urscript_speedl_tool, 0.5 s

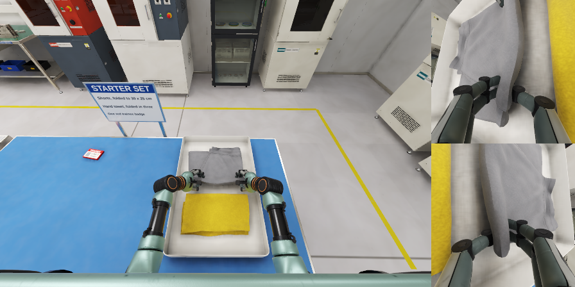R 119 747 387, -35 76 54, 1 -57 82, 5, tips 0 -11 144, 12 11 145, -12 11 146. L -75 747 389, 49 72 50, 0 57 -82, 4, tips 0 11 144, 12 -10 145, -12 -11 145. Base. Head 0 50. Camera 781, 0 77 64, 100 0 0

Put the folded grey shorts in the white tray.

speedl(in_tool([0.002, -0.001, -0.002, 0.02, 0.00, 0.01]), a=5) # right
rq_move(197) # right
set_thumb([0.000, -0.060, 0.017]) # right
set_index([0.000, 0.049, 0.011]) # right
set_middle([0.000, 0.051, 0.011]) # right
speedl(in_tool([0.002, 0.001, -0.004, -0.02, -0.02, 0.00]), a=5) # left
rq_move(196) # left
set_thumb([0.000, 0.061, 0.018]) # left
set_index([0.000, -0.050, 0.013]) # left
set_middle([0.000, -0.051, 0.011]) # left
set_base([0.000, 0.000, 0.000])
set_head([0.00, 0.00])
